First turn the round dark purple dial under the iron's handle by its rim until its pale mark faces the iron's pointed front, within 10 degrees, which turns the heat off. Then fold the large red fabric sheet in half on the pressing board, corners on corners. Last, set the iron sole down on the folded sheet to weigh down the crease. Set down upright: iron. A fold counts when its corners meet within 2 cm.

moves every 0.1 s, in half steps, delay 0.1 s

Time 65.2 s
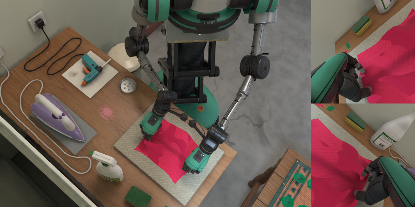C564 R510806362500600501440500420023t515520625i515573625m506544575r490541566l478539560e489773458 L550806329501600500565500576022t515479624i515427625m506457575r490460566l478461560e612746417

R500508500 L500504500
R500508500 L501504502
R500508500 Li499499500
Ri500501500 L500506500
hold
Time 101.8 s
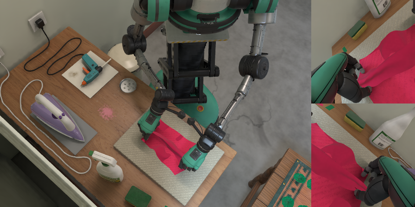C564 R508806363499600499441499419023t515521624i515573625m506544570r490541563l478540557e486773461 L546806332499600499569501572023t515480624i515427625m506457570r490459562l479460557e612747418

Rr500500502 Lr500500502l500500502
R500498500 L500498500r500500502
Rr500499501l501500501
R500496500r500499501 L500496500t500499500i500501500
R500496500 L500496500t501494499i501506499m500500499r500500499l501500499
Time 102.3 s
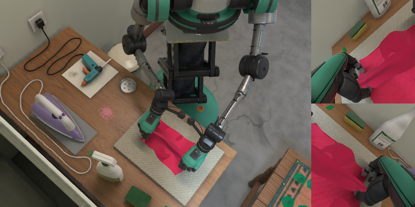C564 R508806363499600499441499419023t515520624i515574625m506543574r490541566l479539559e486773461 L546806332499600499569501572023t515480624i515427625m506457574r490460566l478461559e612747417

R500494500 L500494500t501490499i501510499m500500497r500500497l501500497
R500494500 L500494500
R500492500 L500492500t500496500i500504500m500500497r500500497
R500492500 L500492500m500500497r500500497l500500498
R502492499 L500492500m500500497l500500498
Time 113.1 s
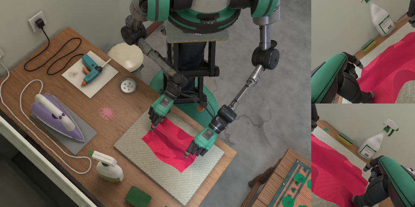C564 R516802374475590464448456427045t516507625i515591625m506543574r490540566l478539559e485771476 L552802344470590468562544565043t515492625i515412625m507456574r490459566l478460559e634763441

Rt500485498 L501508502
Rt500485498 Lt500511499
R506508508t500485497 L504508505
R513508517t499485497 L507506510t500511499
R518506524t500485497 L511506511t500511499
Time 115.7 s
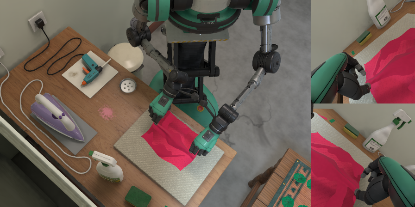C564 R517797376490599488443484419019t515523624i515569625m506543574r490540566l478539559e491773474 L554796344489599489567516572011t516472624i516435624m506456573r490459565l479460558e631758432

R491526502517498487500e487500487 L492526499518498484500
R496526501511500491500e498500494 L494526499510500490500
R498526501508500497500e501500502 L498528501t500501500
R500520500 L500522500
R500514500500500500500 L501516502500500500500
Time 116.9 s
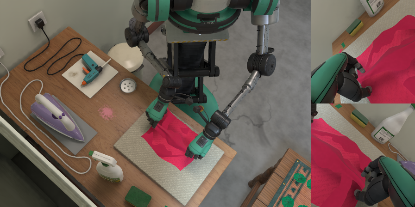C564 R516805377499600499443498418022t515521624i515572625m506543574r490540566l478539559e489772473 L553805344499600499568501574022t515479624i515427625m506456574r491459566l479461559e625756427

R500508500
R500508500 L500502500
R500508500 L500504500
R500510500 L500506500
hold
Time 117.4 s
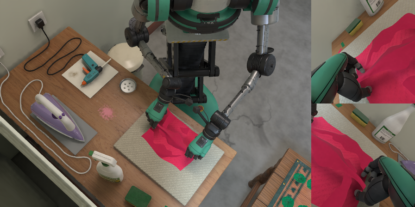C564 R516807377499600499443498418022t515521624i515572625m506543574r490540566l478539559e489772473 L553806344499600499568501574022t515479624i515427625m506456574r491459566l479461559e624756428

Ri500501500
L499504498
hold
Rt501501501
Ri499501500
R498508501 L502504499
L502506499t501500500
hold
R500508500 L500508500
Rt501500500i501500500
hold
L502508499
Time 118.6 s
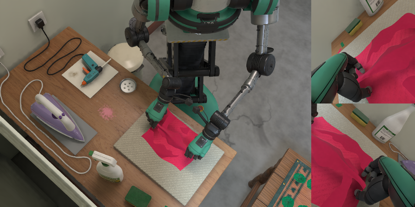C564 R516807377499600499443499418022t515521625i515573625m506543574r490540566l478539559e489772473 L553806344499600499568501574023t515480624i515427625m506456574r491459566l479461559e624756427

hold
Rt501499500
hold
R499508498500500500500
L500510500
Ri499500500 Lt501499500
hold
Lt501496500i500503500
Lt501492499i501507499m500500498r500500498l500499498
Lt501488498i501511498m500500497r500500497l501500497
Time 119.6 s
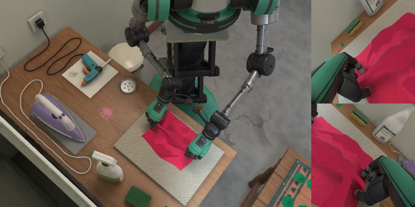C564 R516807377500600499443499418023t515521624i515573625m506543574r490540566l478539559e489772473 L553806344499600499568501574023t515480624i515427625m506456574r491459566l479461559e624756427

Lt501489498i501508498m500500497
Rt501501500i500499500 Lt500495500i499499501m500500497r499500497l501500497
R500508500503500500500t500504500i500495500 L500508497500500500500t501490499i500501500m500500497r499500497
Lt502483497i501508498m500500497
Rt500504500 Lt502478494i502516495m500500497r500500497l500499498
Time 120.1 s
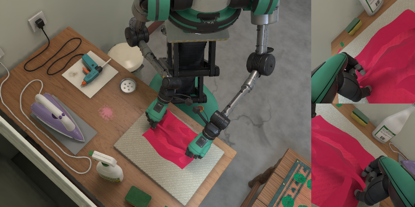C564 R516807377500600499444499417022t515521624i515573625m506543574r490540566l478539559e489772473 L553806345499600499568501574017t515478624i516434624m506456570r490460562l479461556e624756427

R498510501t500504500i500494500 Lt502478494m500500497
Rt500504500 L499506498t501486496i501509498m500500497r500499497l500499498
R500510503t500505500i500494500 L500504500m500500497l500499498
Rt500506500i500492500 L500506500t501492498i501506498m500499498r500499498
Rt501506500 L500508500t501491497i501508497m500499498r500499498
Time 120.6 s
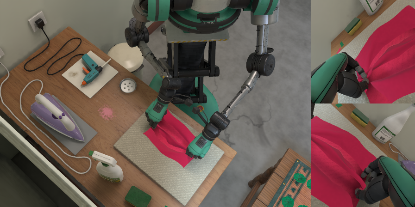C564 R516807377499600499443499418018t515524625i515571626m506543574r490540566l478539559e489772472 L553807344499600499568501573000t516460621i517446622m507456565r490459558l479459553e624756427

R500510503t500506500i501490499 Lt501490497i501509497l500499499
R501510504503500500500t500505500i501488499 Lm500499499r500499499
Rt500505500i502488499 L503510500r500499499
Rt500505500i502487499 L503510500t501489496i502510496
Rt500505500i502485498 Lt501488496
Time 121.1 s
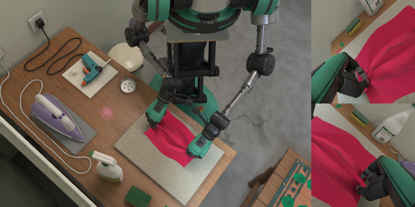C564 R515807377499600498444498417009t515532625i514568628m506543574r490540566l478539559e489772472 L553807344499600499568502573000t516460621i517446622m507455563r490458556l478458551e624756427

Rt500505500i502484498
Rt500505500i502483497
Rt500505500i502483497 Li502511496
Rt500505499i502484496
Rt500506500
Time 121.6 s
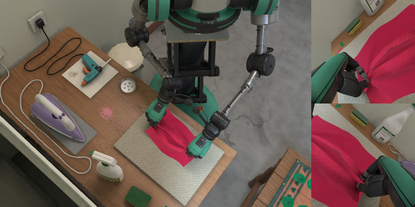C564 R515807377498600498443498418000t515539625i515561628m506543574r490540566l478539559e489772473 L553807344499600499568502573000t516460621i517446623m507455563r490457556l478458551e624756428

R501508502t500504499i501493498 L500508500
R500506503t501512496i502486495m500500498r500500498l501500499 Lt500488496
Rt502519492i504478491m500500497r500500497l501500497 L501506502
Rt503521490i505475489m500500497 Li500512496
Rm500500497r500500497 Lt500487495
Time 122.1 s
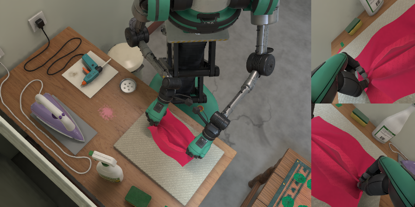C564 R516807377499600499443499418000t515541625i516554626m506543572r490540565l479539558e489772473 L553807344499600499568501574000t517460622i518446623m507455563r490457556l478458551e624756427

Rt502521491m500500497r500500497l501501498 Li501513495
Rm500500497l501501498 Lt501486495
Rm500500497r500500497l500501498 Lt501485495
R500500500500500500500m500500497l500500498
Rt502517493i504480492m500500499l500500499 Li502513494
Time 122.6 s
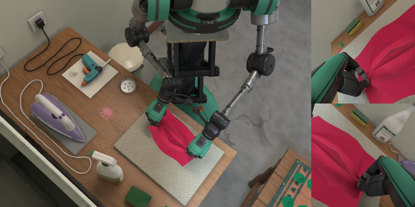C564 R515807377499600499443499418000t515541624i516554626m506544568r490540561l479540554e489772473 L553807344499600499568502573000t516460622i517447624m507455563r490457556l478458551e624756428

R501502502t501502498i501496498m500500503r500500502l500500502
R501502502t500487500i499514500m500500506r500501505l500499504 L502508499
R502498503t500482500i498520500m500500506l500499503 Li503514494
R503496500t500481501i499519499m500500502r500501503l500500502
R502496499t500490500m500500502r500500502l500500502
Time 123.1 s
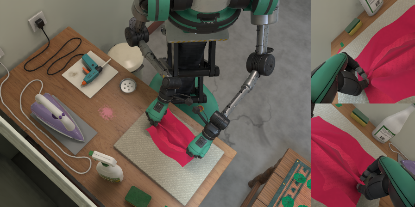C564 R516807378499600499443499418006t515532624i516563626m506543572r490540564l478539557e489772473 L553806344499600499568501573000t516460623i517446624m507455563r490457556l478458551e624756427

R502496499t500497500i500502499m500500502r500500502
R501496502i500498500 Lt500485494
R501494502l501500501
R501494502t500504500i500499500
R501494502t500509498i500496499m500500499r500500499l501500500
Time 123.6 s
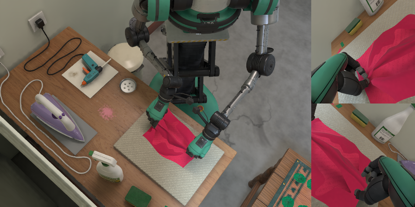C564 R516805378499600499443499418020t515522624i515572625m506543574r490540566l478539559e489772473 L553806344499600499568501574000t517460623i518446624m507455563r490457556l478458551e624756427

R501492502t501513497i501492498m500500497r500500497l500500497
Rt500497500i500500501m499500500r500499500l500500501
Rm500500501r500500501
Ri499504501l500500502
hold
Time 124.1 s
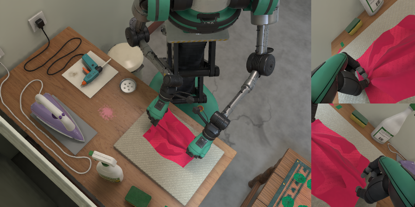C564 R517804379499600499443499418015t515526624i515570626m506543573r490540565l479539559e490772473 L553806344499600499568501574000t517460623i518446624m507455563r490457556l478458551e624756427

hold
R499506498502500499500
R498512497
R498510497
hold
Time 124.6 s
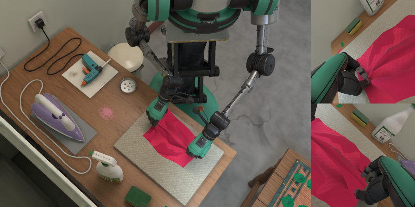C564 R516805378500600500443500418019t515523624i515571625m507543574r490540566l478539560e490772473 L553806344499600499568501574000t517460623i518446624m507455563r490457556l478458551e624756427

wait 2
R499504498
R499506498
R500508500
R500508500
R500510500
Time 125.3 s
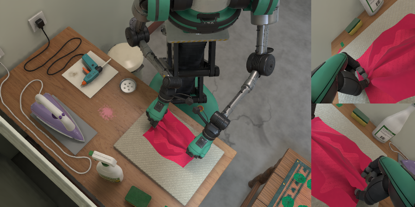C564 R516807378500600500443500418019t515523624i515571625m507543574r490540566l478539560e489772473 L553806344499600499568501574000t517460623i518446624m507455563r490457556l478458551e624756427

R499510498
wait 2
Ri500501501
hold
Rt500501501i500502501
hold
Rt500502500
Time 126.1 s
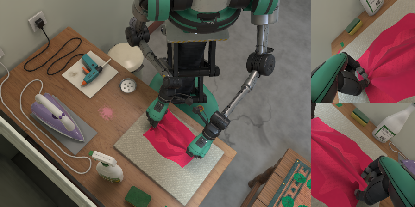C564 R516807378500600499443499418019t515522625i515570626m507543574r490540566l478539560e489772473 L553806344499600499568502574000t517460623i518446624m507455563r490457556l478458551e624756427

R500510500t500503500i500499500
Rt500507500i500494500
R500508500t500506500
Rt500507500i500493500
R500508500t500509499i501491499
Ri501490499
Rt501508499
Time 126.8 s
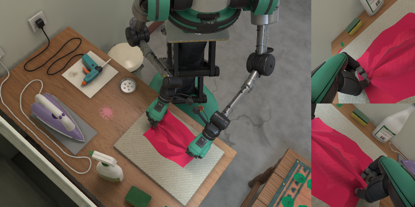C564 R516807378500600499443499418015t514526625i514568627m507543574r490540566l478539560e490772473 L553806344499600499568501574000t517460623i518446624m507455563r490457556l478458551e624756427

Rt501506500i501495499
hold
Rt500504500
R502508503500500500500t500505500
Rt500506500
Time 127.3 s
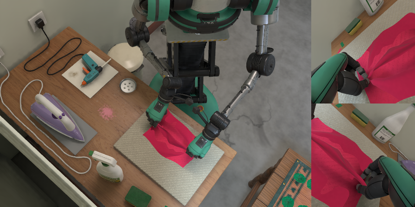C564 R516807378499600499443498418005t515535625i515567626m507543574r490540566l478539560e489772473 L553806344499600499568501574000t517460623i519446624m507455563r490457556l478458551e624756427

hold
Rt500506500
Rt500508499
Rt500506499i500498500
Rt501511495i501490497m500500499r500500498l501500499
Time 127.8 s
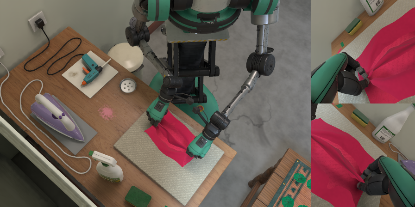C564 R517807378499600498443498418000t515540626i515563626m507543574r490540566l478539560e490772474 L553806344499600499568502574000t517460623i519446624m507455563r490457556l478458551e624756427

Rt502519492i502483494m500500497r500500497l501500497
Rt503523490i503481493
R496504498m500500497r500500497
Rm500500497r500500497l500500498
Rm500500497l500500498
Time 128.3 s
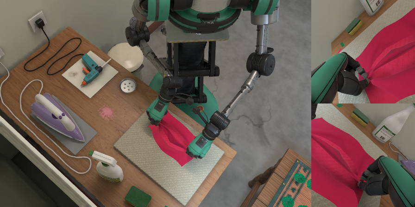C564 R517807378499600499443498418000t515543624i516556624m507544571r490540563l479540557e490772474 L553806344499600499568502574000t517460623i519446624m507455563r490457556l478458551e624756427

Rm500500497r500500497l500500498
Rm500500497r500500497l500501498
Rm500500497l500501498
Rm500500497r500501497l500501498
Rm500500497l500501498
R499496498l500501498 L500498500
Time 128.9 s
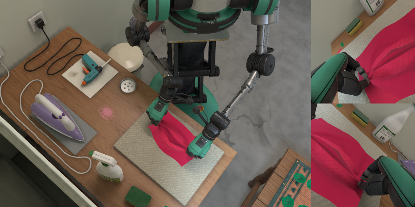C564 R517807378499600498443498418000t515543624i516556624m507544566r490540558l478541553e489772474 L553806344499600499568502574000t517460623i519446624m507455563r490457556l478458551e624756427

R498480497m500501498r499501499 L500482500
R494456492494500505500 L495458494494500505500
R487436487484498515500r499502499 L489436486484500515500
R481428479474498522500 L481428479474500522500
R477430470471500525500 L475430471471498525500
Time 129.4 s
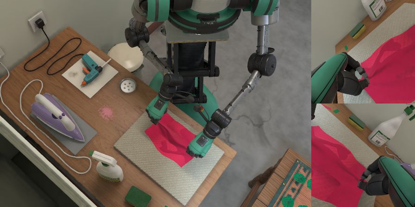C564 R515799376495600494444492418000t515543624i516556624m507545563r490542556l478542551e489772473 L552799343495600494568508573000t517460623i519446624m507455563r490457556l478458551e625756428

R467444460471500525500 L467442460471498525500
R458458449471500525500e468494474 L458458449471500525500
R449474441473500524500e462492474 L452474441473500524500
R446484436474500522500 L447484437474500522500
R444492437476500521500 L443490435474500522500
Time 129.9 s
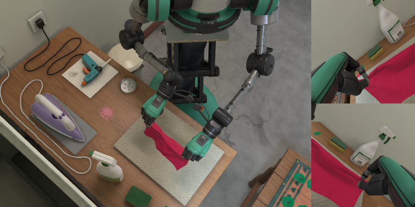C564 R505786365474592470449460424000t515543624i516556624m507545563r490543556l478542551e482771467 L542786331474592471562539568000t517459623i519446624m507455563r490457556l478458551e622757427

R444492437476500521500 L443494435474500522500
R455494451479500516500 L457494447479498516500
R476496473489500509500 L481496472488498507500
hold
hold
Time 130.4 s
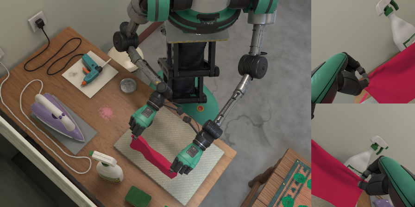C564 R493784351461580455456441432000t515543624i516556624m507545563r490543556l478542551e477769462 L530783317461581456555559559000t517459623i519446624m507455563r490457556l478458551e612750420

R502500503
hold
hold
R500502500
hold
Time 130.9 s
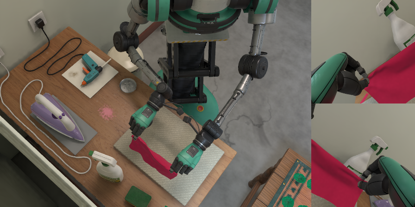C564 R493783351461580455457441432000t515543624i516556624m507545563r490543556l478542551e477769462 L530783318461581455555559559000t517459623i519446624m507455563r490457556l478458551e612750420

hold
hold
hold
hold
hold
